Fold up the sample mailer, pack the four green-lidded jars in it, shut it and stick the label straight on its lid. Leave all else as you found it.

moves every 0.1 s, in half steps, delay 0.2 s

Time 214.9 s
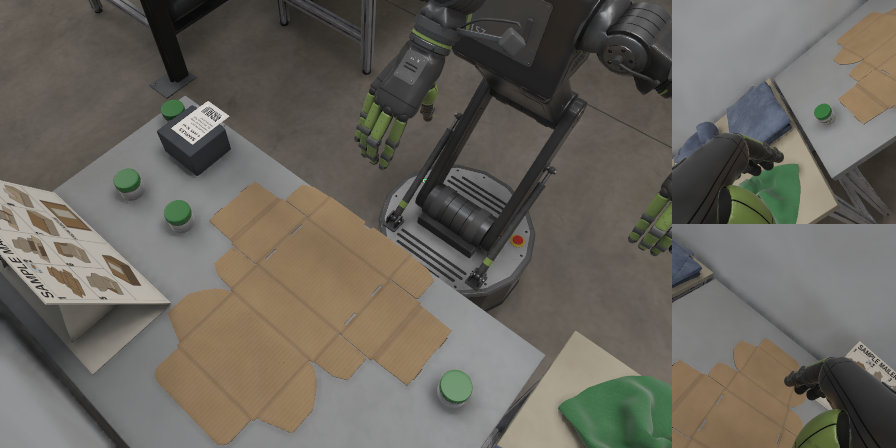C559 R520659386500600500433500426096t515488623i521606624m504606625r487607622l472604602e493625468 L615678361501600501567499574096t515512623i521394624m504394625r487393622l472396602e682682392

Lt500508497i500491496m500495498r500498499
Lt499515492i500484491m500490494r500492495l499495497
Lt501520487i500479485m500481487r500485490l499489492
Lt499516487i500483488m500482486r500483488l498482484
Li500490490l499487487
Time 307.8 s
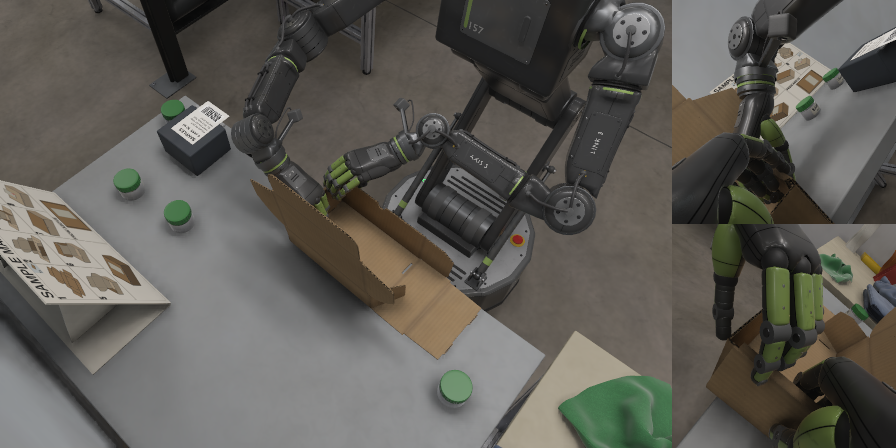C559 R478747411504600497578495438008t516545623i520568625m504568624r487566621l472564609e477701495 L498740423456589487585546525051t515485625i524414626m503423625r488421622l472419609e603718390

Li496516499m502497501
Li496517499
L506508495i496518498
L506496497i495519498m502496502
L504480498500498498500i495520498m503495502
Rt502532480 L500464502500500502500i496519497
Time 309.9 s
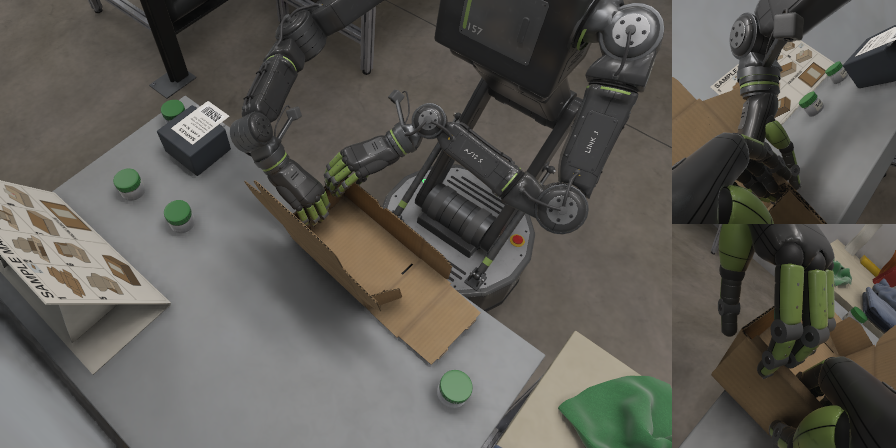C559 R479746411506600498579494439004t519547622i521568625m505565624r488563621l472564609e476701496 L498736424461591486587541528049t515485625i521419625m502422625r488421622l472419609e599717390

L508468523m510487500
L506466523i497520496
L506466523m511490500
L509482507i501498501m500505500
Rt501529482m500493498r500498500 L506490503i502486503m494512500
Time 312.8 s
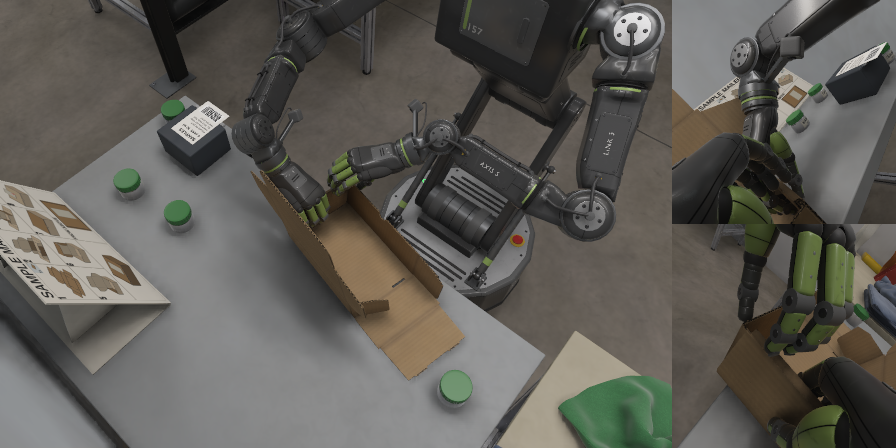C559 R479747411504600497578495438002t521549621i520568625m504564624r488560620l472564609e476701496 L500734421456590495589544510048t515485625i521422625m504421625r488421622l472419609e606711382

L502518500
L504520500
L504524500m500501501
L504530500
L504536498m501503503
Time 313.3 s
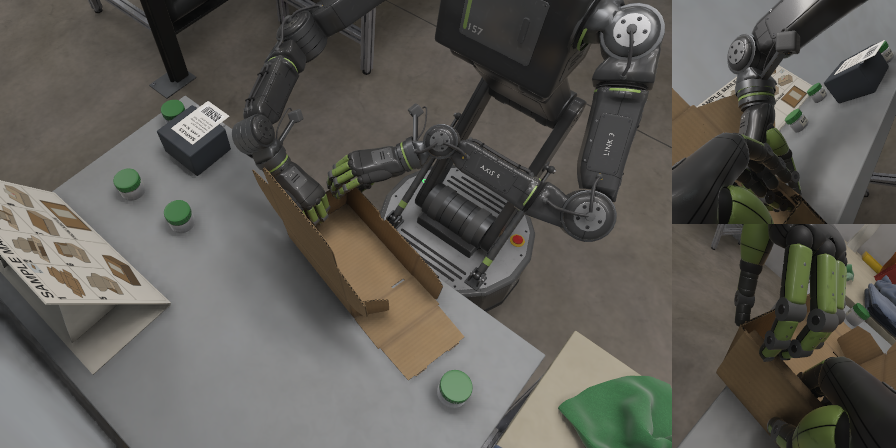C559 R479747411504600498578495438002t521549621i520568625m504564624r488560620l472564609e476701495 L500736421454589495588546509049t515485625i521422625m504419623r488421622l472419609e608713383

L502542498
Lm500505504
L502540498m500506504
Lm500507504
L502540496m500508504
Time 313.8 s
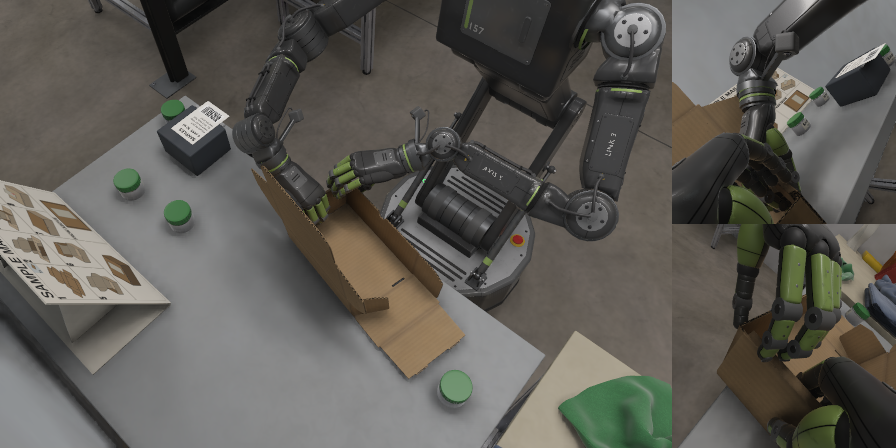C559 R479747411504600498578496438002t521549622i520568625m504564624r488560620l472564609e477701495 L500737422451587494587549509050t515485625i521422625m504417624r488421622l472419609e609715384

Lm500509504
Lm499510504
Lm499510503
R504498500 L502544496m499511503
R502500500 L502546496
R502502500t503529482 L500548496m500511503
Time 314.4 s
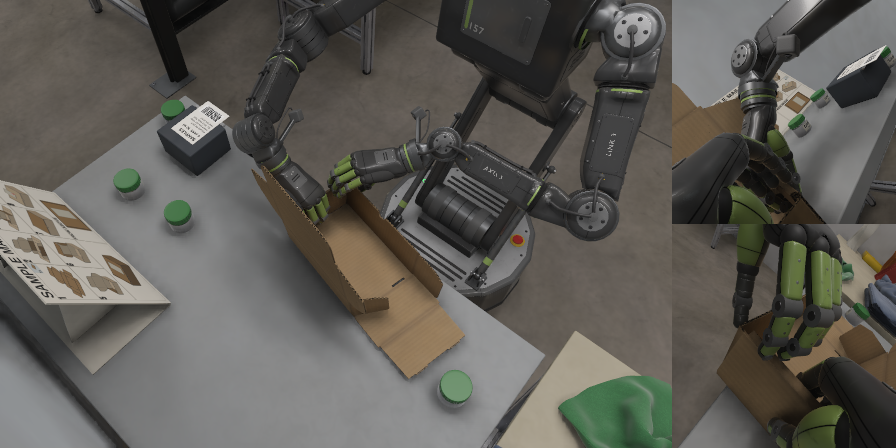C559 R479747411504600497578496438002t520549622i520568625m504564624r488560620l472564609e477701495 L500736422450586494586550509049t515485625i521422625m504418625r488421622l472419609e610715384

R502504500 L499550494m500512502
R502508500 L499552494
L501554494m501513501
R502510500
L499554494m501514501
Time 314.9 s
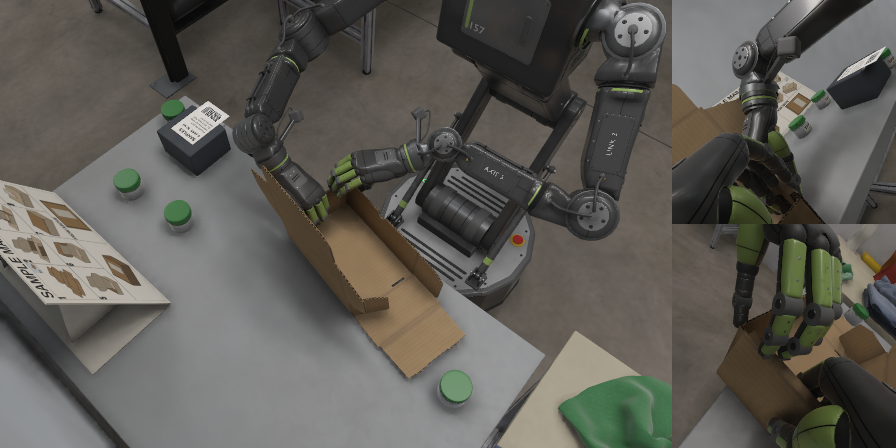C559 R479748411504600497578495438002t521549622i520567625m504564623r488560620l472564609e477702495 L500736422449586494585551508049t515485625i521422625m504418626r488421622l472419609e610715385

Lm500515501
Lm500515501
Lm500516501
Lm500516500
Rt503526484i500480493m500494497r500499500 Lm500517500
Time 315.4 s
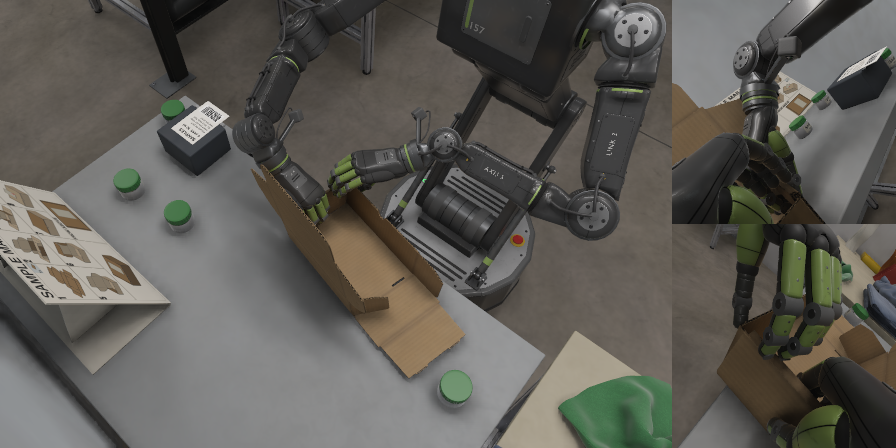C559 R479748411504600497578495438002t521548622i520567625m504564623r488560620l472564609e477702495 L500736422449586494585552508049t515485625i521422625m504418626r488421622l472419609e610715385

R502506500t502519489i500484495m500496498r500500501 L501548494m501517500
R502504500t501514493i501487496m500498499r500501501 L501542494m501518500
R502502500t501510495i501489497r500501501l500501501 L500536496
R502500500t501508497i501491498m500499500r500502500 L500530498
Rt500507497i500491498 L502532498m500517499
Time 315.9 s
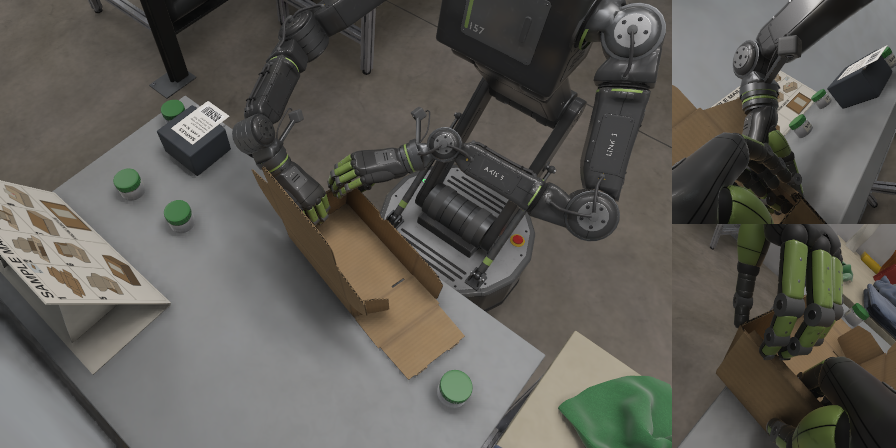C559 R479747411504600497578495438004t521547622i521568625m504564623r488561621l472564609e477702495 L500736421450586494586550509048t515485625i521422625m504420626r488421622l472419609e609715384

Rt500506498i500492498m499500500
Rt500505498i500493498
Lm501515498
Rt499505498 L504538498
Rm501500500 L504542498
Rt499504499i500493499 L506546499m500514498
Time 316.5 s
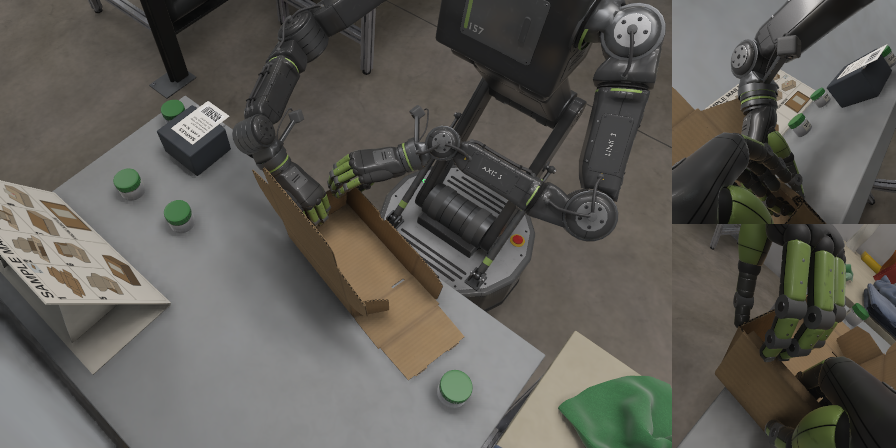C559 R479747411504600497578495438006t521546622i521569625m503565624r488562621l472565610e477701495 L499736421451587494587549509047t515485625i521422625m504422626r488421622l472419609e609714384

Ri500494499 L506548499
L506550497
L504552498
hold
hold
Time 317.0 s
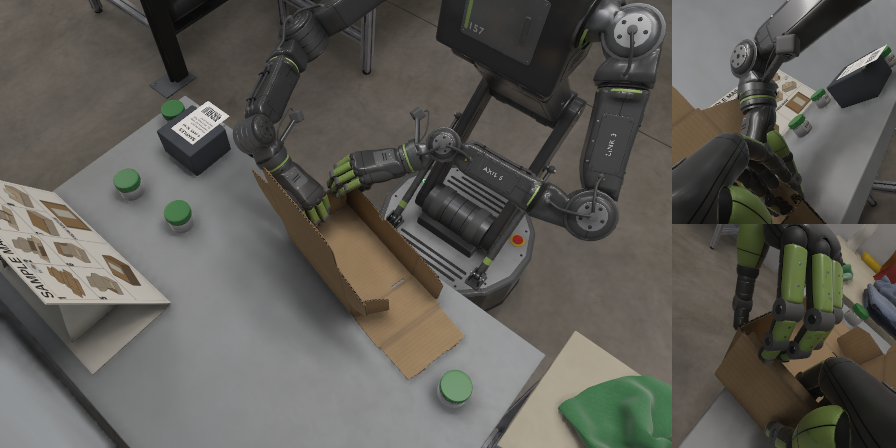C559 R479747411504600497578495438007t521545623i521569626m504566624r488562621l472565610e477701495 L499736421450586494586550508048t515485625i521422625m504420624r488421622l472419609e609715385

Rt500505498
Lm501517500
hold
Lm500517501
Rt500508497i500492498 Lm500518501
Rt501516493i500488497m500497499r500499500
Rt502522489i500485496m500495499r500498500
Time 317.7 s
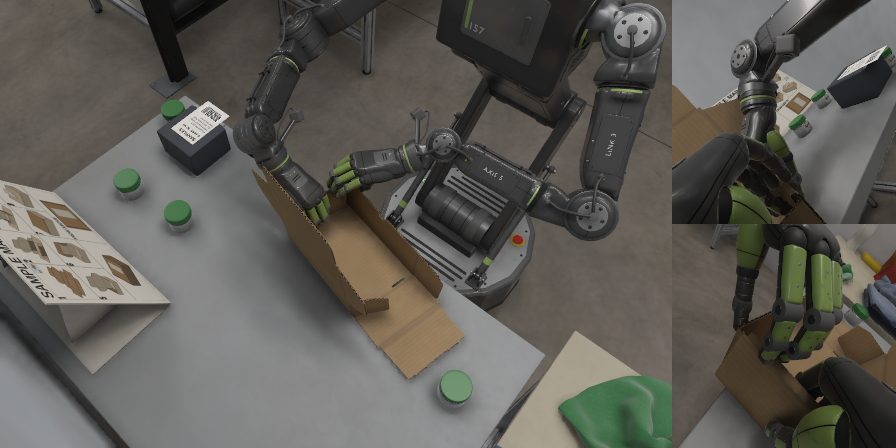C559 R479747411504600497578495438007t521545623i521569626m504566624r488562621l472565610e477701495 L499736421450586494586551508049t515485625i521422625m504420624r488421622l472419609e610715385

Rm500496499
Rt502521489i500485495r500498499l500498499 Lm501518500
Rm500497499r500498499
hold
Rr500499500 Lm500519499
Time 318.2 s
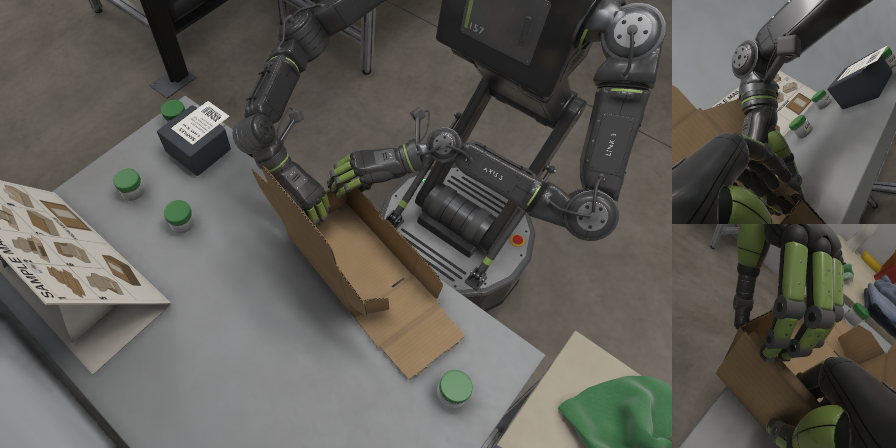C559 R479747411504600497578495438003t521548622i521567625m504564624r488560620l473563609e477701495 L500736421449586494586551508048t515485625i521422625m504420625r488421622l472419609e610715385

hold
hold
Rt504529482i499479493m500494498r500498500
Rt504531480i499478492
Rt504531480r500499500l500499500
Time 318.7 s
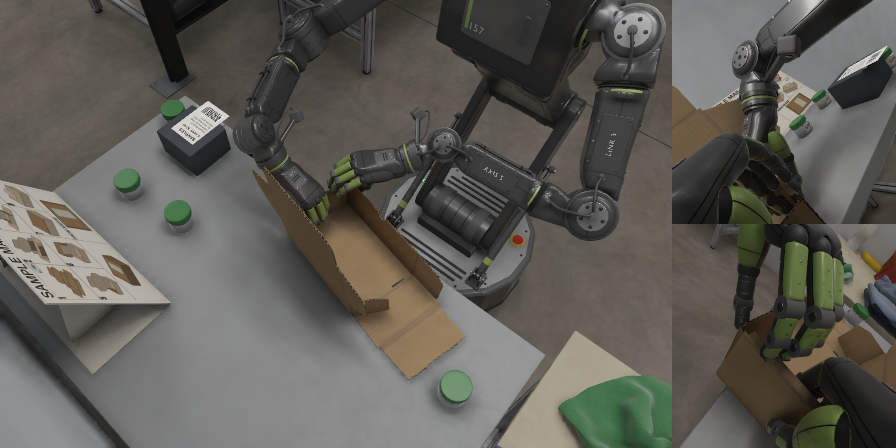C559 R479747411504600497578495438002t521548622i520567625m504563624r488559621l473563609e477701495 L500736421449586494586551508048t515485625i521422625m504421625r488421622l472419609e610715385

Rt504531480r500501500
Rm501494498
Rl500501500
Rr500498499 L504552498
Lm501519499
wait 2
R502502500t503526485i501481494m500495499 L504554498
R502504500t503522488i501483495m500497499r500499500 Le494496499
R502506498t503519490i501485496r500500501 L504556498
R502508500t502517491i500486496m500498499 L504558498
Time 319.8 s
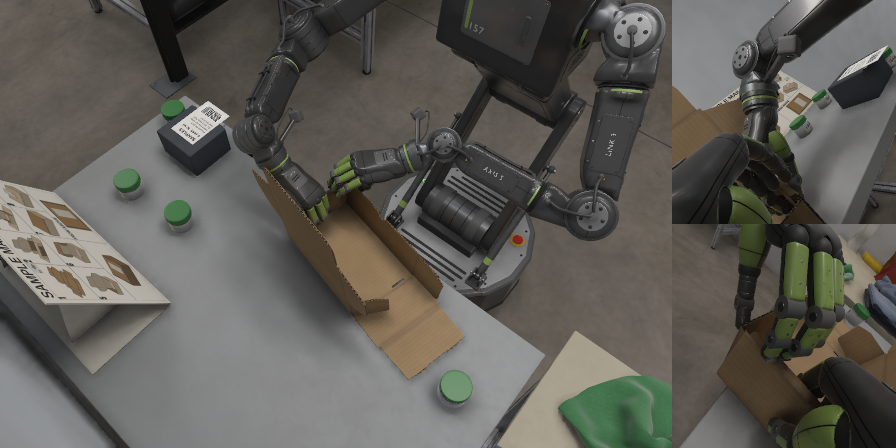C559 R479747411504600497578495438002t521549622i520567625m504563624r487560620l473563609e477701495 L500736421449586493585551508048t515485625i521422625m504421625r488421622l472419609e610715385

R502510500t502516492i500487496r500501500 L504560498
Rt501515493i500488497m500499500r500502500
R502512500t501514494
Rt502513494i500489497r501500500 L504560496
Rm500499500r500498500 Lm501520498
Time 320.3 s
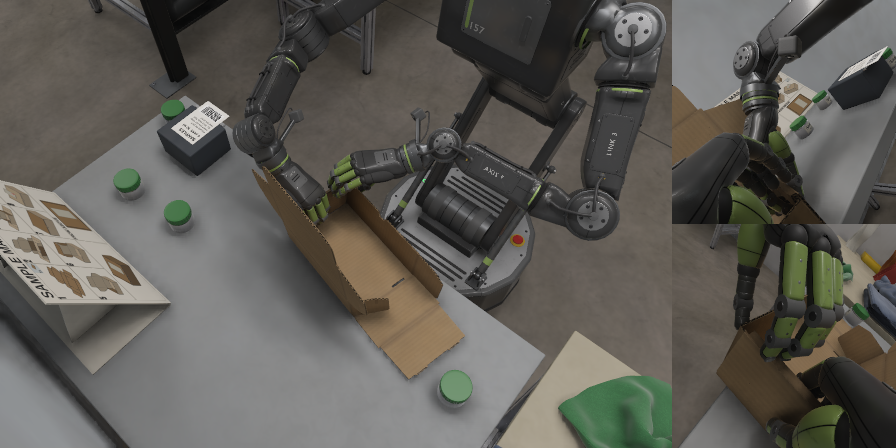C559 R479748411504600497578495438003t521548622i521567625m504564624r488561621l473563609e477702495 L500736421448585493585552508048t515485625i521422625m504420625r488421622l472419609e610715385

hold
Rr500499500
Rr500502500
Lm500521499
hold
R502510500t501512495i500490498r500499500 L504558498
Rt501511495m501500500 L504550498
R502508500 L504542496m501522499
R502506500 L502534496
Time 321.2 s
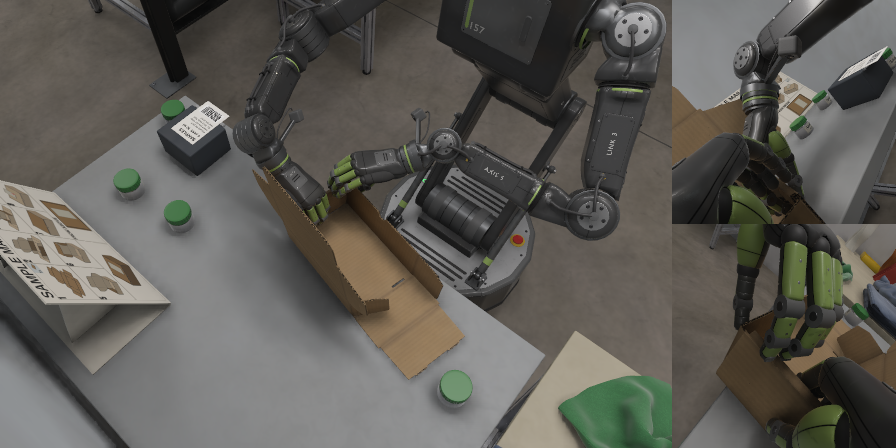C559 R479748411504600497578495438003t521548622i521567625m504564624r487561621l473563609e477702495 L500736421449586493585552508049t515485625i521422625m503420625r488421622l472419609e610715385

R502504500t501510495i500491497m499500500r500501500 L502526498
R502502500 L504520498m501520497
R502500500t501510496 L506516499
Rr500499500 L506516499m501517496
Lm501516495
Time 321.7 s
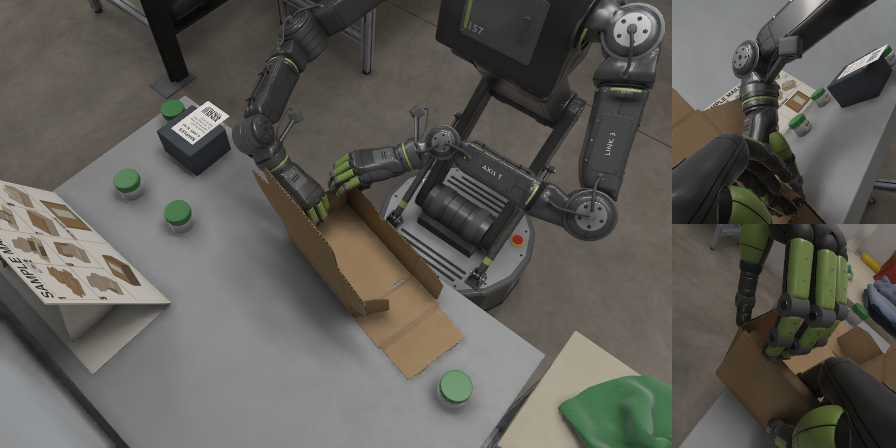C559 R479748411504600497578495438003t522548622i521568625m504565624r488561621l473563609e477702495 L499735421452588494587548509046t515485625i521422625m504424627r488421622l472419609e608713383

hold
Lm500514495
R502500502
Lm500513495
hold
Rt500508497r500501500 Lm500512496
Rl500501501 Lm499511497
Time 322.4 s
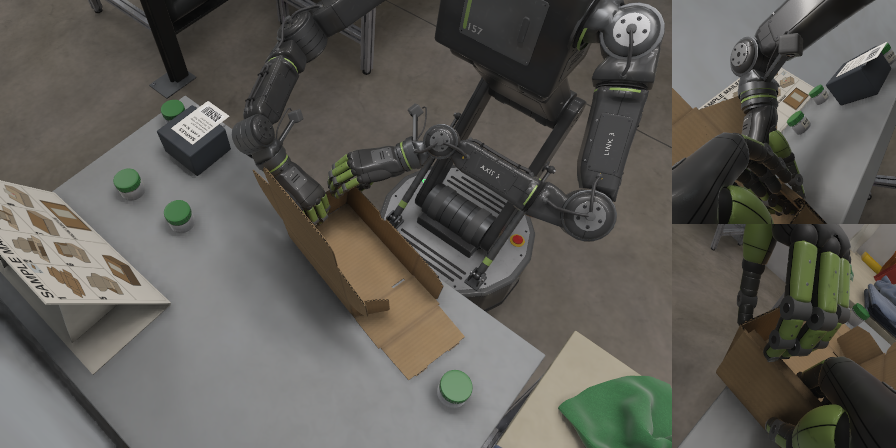C559 R479748411504600497578495438003t522548622i521568625m504565624r487561621l473563609e477702495 L499735421454589495588546509046t515485625i521422625m504424625r488421622l472419609e608713383

hold
Lm500510498
Rr500499500 Lm500510498
hold
Lm500509498
hold
Lm500509499
Rt499507497i500491498r500501500 Lm500508499
Rt499506497
hold
hold
Lm500507500
hold
hold
Rt499506498i499492498m501500500r500499500 Lm500507500
Rt499505498 Lm500506500
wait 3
Rm500501500r500501500 Lm501505500
Rt499504498i500493498
Rt498504499i500493499
Rm500499500
Rt498504499
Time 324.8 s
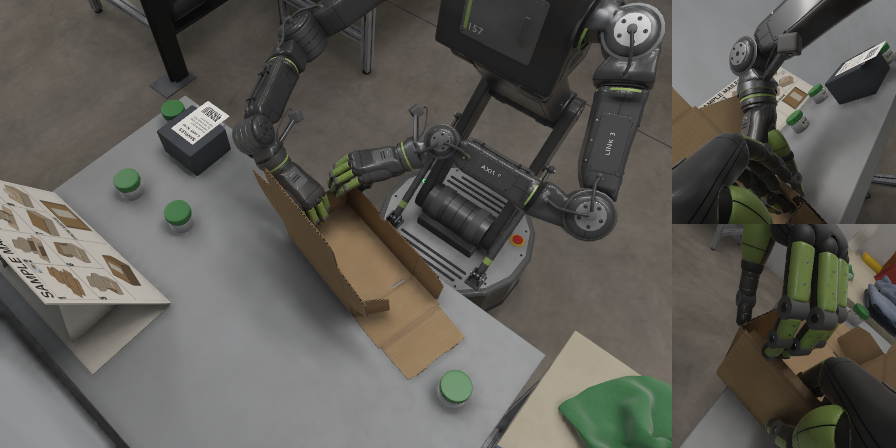C559 R479747411504600498578495438005t521547623i520568626m504566625r487561621l473564610e477702495 L500736421454589495588546509047t515485625i521422625m505422625r488421622l472419609e608713383

Ri500494499 Lm499504500
hold
Lm499504501
hold
hold
Rt498503499r500499500l500499500
hold
Lm500503501
hold
hold
Rt498503499
hold
Rt498502499i500495499
Lm500503500
hold
Rm500501500 Lm500502500
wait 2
Rt499512495i500490497m500497499 L502506500
Rt501524487i500483495m500493498r500498499 L502500502500500498500m500503501
Rt503534478i500477491m500491496r500497499 L502496502500500500500
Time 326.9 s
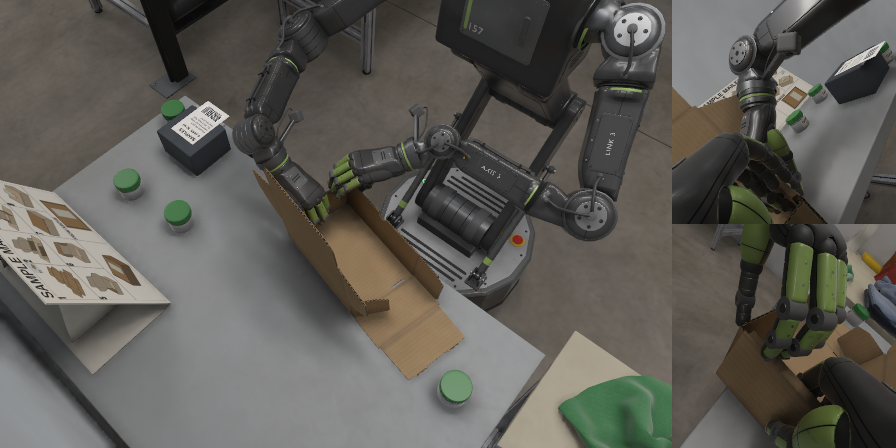C559 R479748411504600498578495438004t521547623i520568626m504565624r487560621l473563609e477702495 L500736421455589495588546510048t515485625i521422625m504421625r488421622l472419609e608713383

Ri500476492m500492497 L502492502500500500500
Rt502532479i499476491 L502492502m500501500
Lm500499500
Lm500498500
Rr501499500
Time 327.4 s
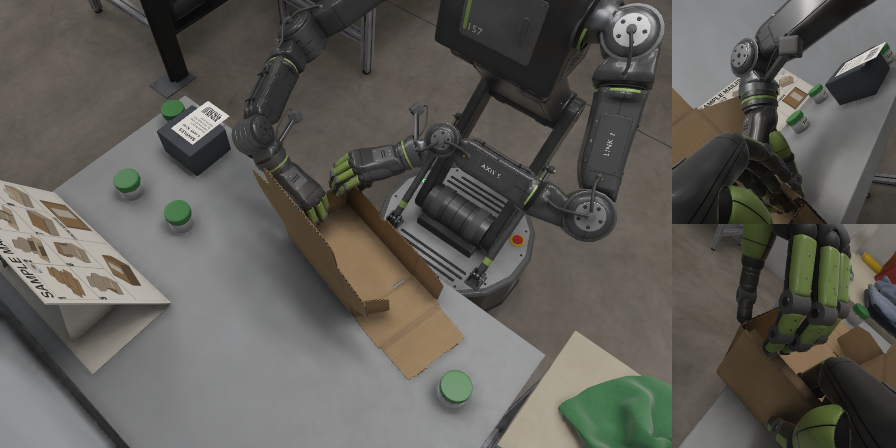C559 R479748411504600497579495438001t521550622i519568625m504564624r487559621l473563609e477702495 L500735421454589495588546509047t515485625i521422625m504424626r488421622l472419609e608712383

L502498502
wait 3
L504498498500502498500
L503498494502504496500
L504504496
L504512498
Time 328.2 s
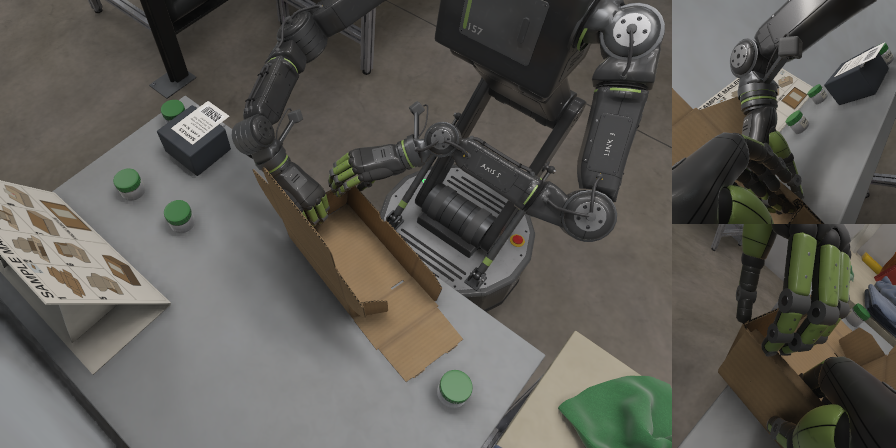C559 R479748411504600497579495438001t521550622i519568625m504564624r488560621l473563609e477702495 L500735421455589495589545508048t515485625i521422625m504422626r488421622l472419609e608711382

R502500500502500502500 L504518500
R502504500504500504500 L504522500
R502506500507502505500 L502528498
R502508500509502505500 L502534498
R502510498509500505500 L502540498501500494500e502502502
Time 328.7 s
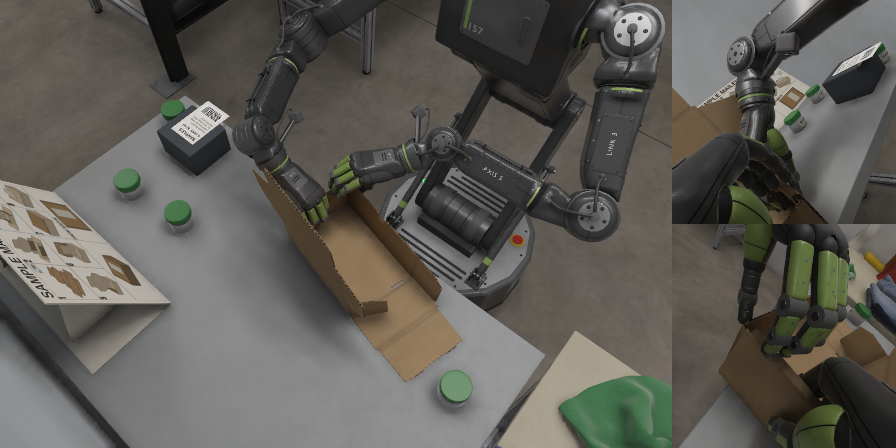C559 R479748411503600499579497438001t521550622i519568625m504564624r488560621l473563609e477701494 L501736421454589496588546508049t515485625i521422625m504420624r488421622l472419609e609713383

R502512498509500505500 L502546498
R502516500509500505500 L500552496m500505503
R502518500509500505500 L500556496
L500556496m500508504
L499554494m500510505
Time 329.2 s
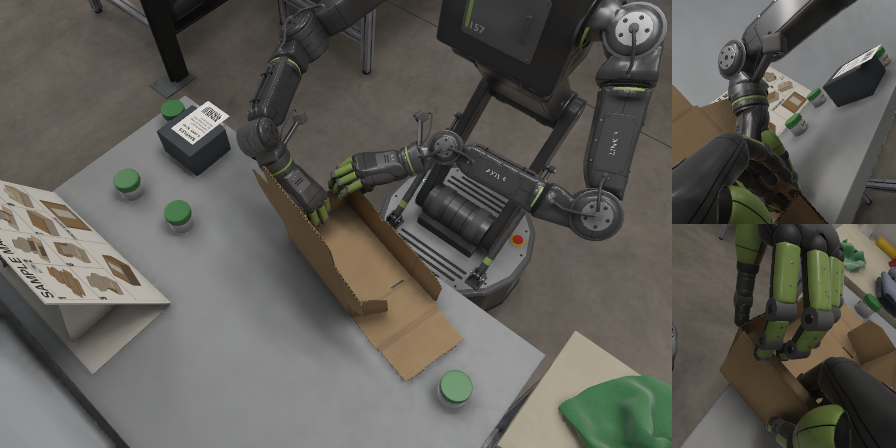C559 R479748411498600505578505438001t521549622i519567625m504563624r488559621l473563609e477699491 L501737421450587495586550506051t515485625i521422625m504416623r488421622l472419609e611714384

Lm500511505
Rm500494498r499500500 Lm501512505
Li499501500m501513505
Lm501514504
Lm500515504
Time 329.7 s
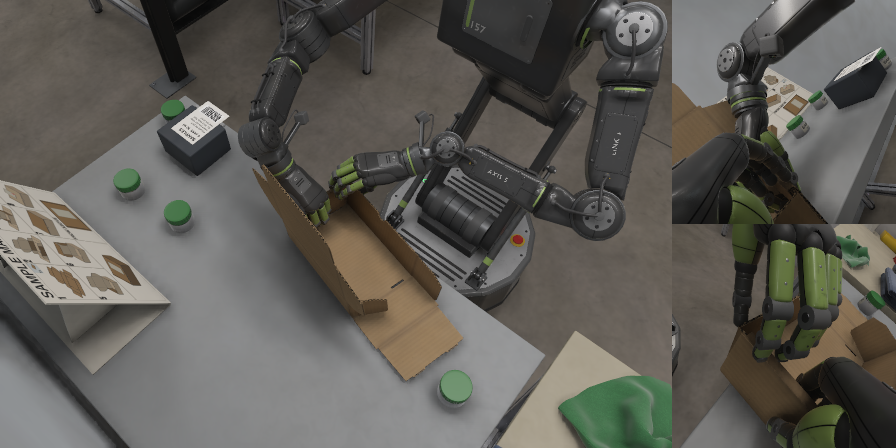C559 R479748411497600506578506438001t521549622i519567625m504563624r488560621l473563609e477699491 L501737421449586495586551506051t515485625i521421625m504416624r488421622l472419609e612714384

Lm500516503
R502518498504500502500 L497558494
R502520498506500503500 Li501500500m500516502
R502522498508498503500 L497562494m500517501
R502524498508498503500
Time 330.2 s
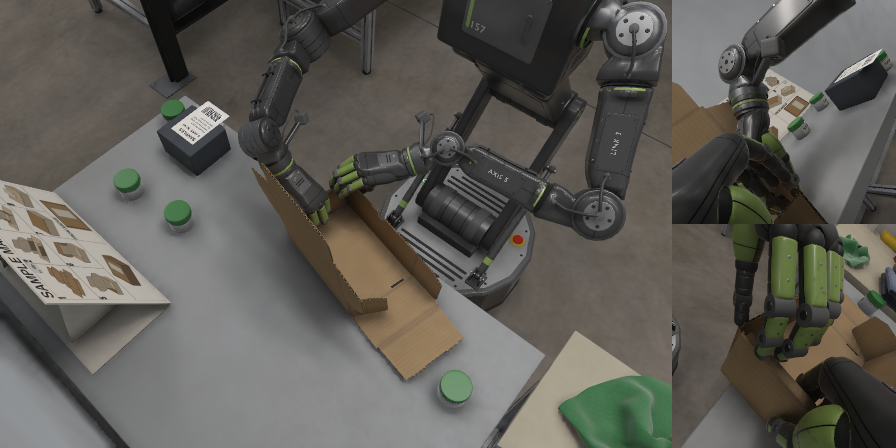C559 R479748411497600507578507438001t521549622i519567625m503563624r487560621l473563609e477699491 L501737421448585495585552506050t515485625i520422625m504418626r488421622l472419609e612714384

R502524498508500503500t500532479i502477492m501493497 L497564494m500518501
R500526500509500505500 L497566494m501518500
R500528500509500505500 Lm501519500
L497566494
R500528502506498501500 Lm501520500
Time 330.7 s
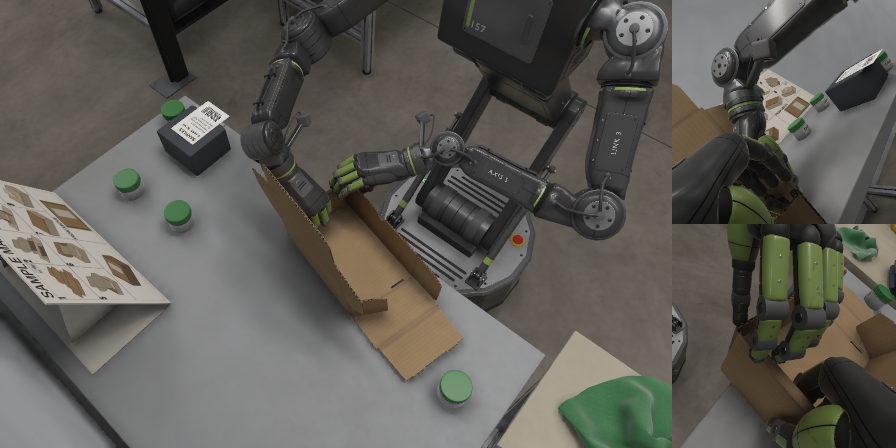C559 R479748410494599511578512438002t522548622i521567625m504563623r487560621l473563609e478698488 L501737421447585495585553506050t515485625i521422625m504418626r488421622l472419609e612715384

hold
Lm501521500
R500528504504500502500
hold
Lm501522499
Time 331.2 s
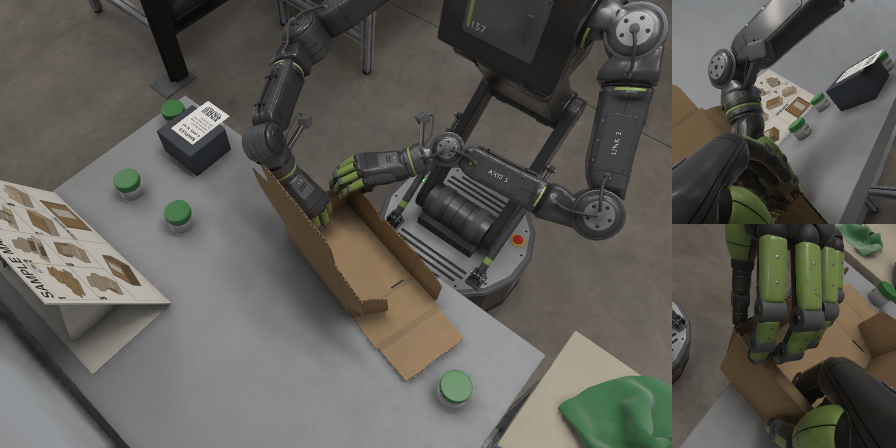C559 R479748410493599513578513438002t522548622i521567625m504563623r487560621l473563609e478698488 L501737421447585494585553506049t515485625i521422625m504419625r488421622l472419609e612715384

hold
Lm500523499
L500568496
hold
Lm501523499
hold
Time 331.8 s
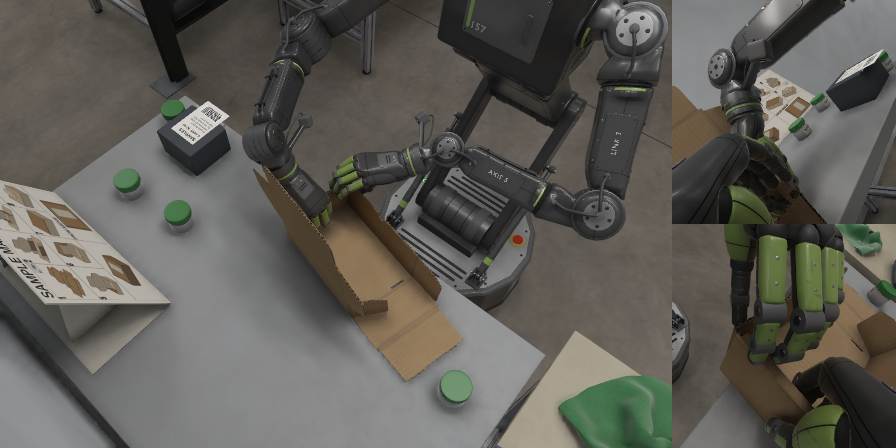C559 R479748410493599513577514438002t522548622i521567625m504563623r487560621l473563609e478698488 L501737421447585495585553506049t515485625i521422625m503419625r488421622l472419609e612715384

hold
hold
hold
Lm502524499
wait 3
Lm500524498
hold
hold
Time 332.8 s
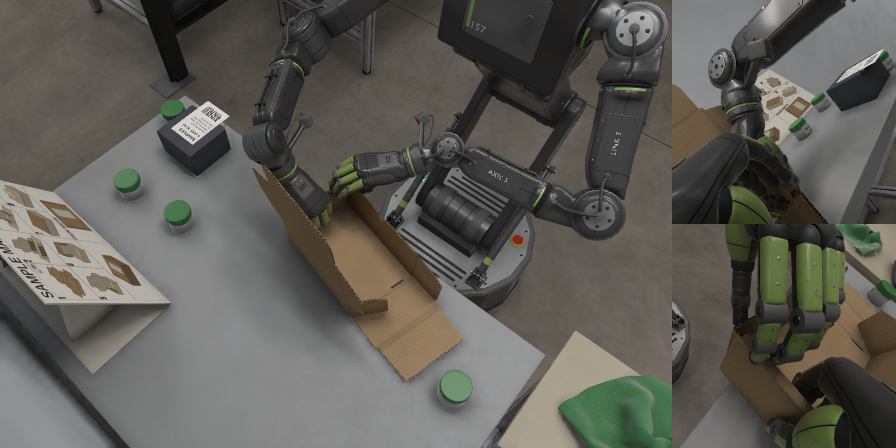C559 R479748410493599513577514438002t522548622i521567625m504563623r487560621l473563609e478698488 L501737421447585494585553506049t515485625i521422625m505419625r488421622l472419609e612715384

hold
R499528506 L500564496
R497528508 L500562496
R495528511 Lm501523499
R495528513 L502562498
R494530515e497502510
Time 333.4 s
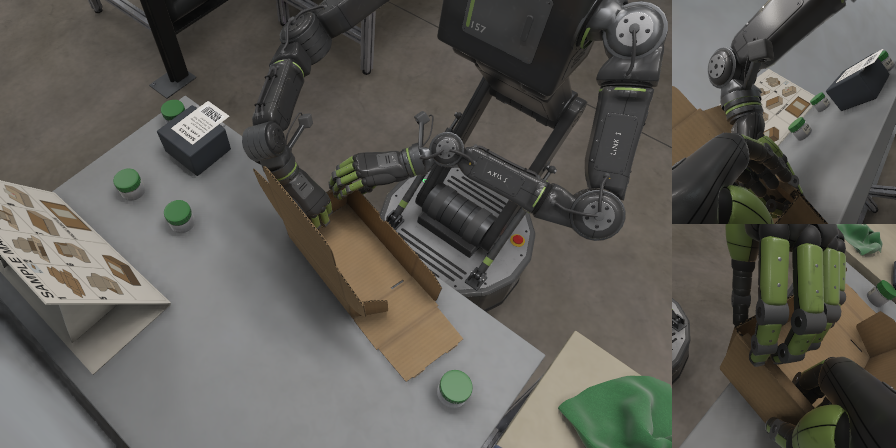C559 R479748410493599512577513438002t522548622i521567625m504563623r487560621l473563609e477698488 L500737421448585495585552506049t515485625i521422625m504420625r488421622l472419609e611715384

R492530517
R490528517
R490530519
hold
Lm500524498
